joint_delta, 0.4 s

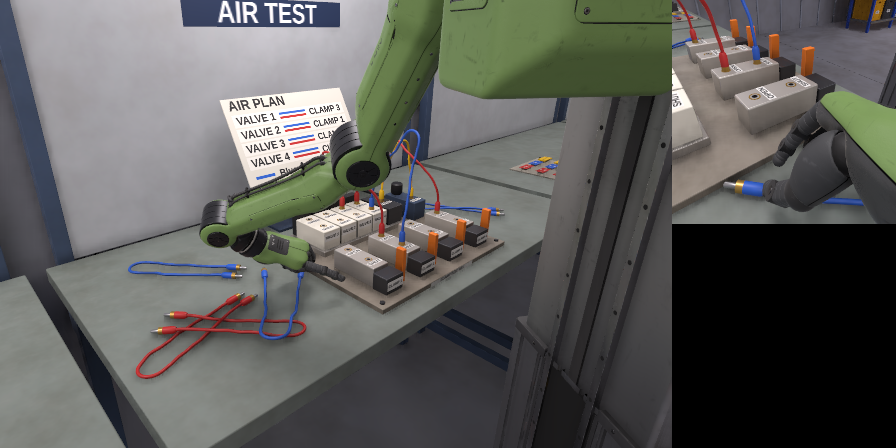R joints 9 24 54 -111 -166, 242 -466 889, -22 -51 -83, -95 31 6, 1, tips 19 32 125, 21 64 126, 6 33 91, -17 145 98. Torso joints 931. Base. Camera 304 396 1361, -15 -91 -39, -99 16 0

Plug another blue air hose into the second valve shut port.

R506499483516501501t500500500i500500500m500500500 B500500500
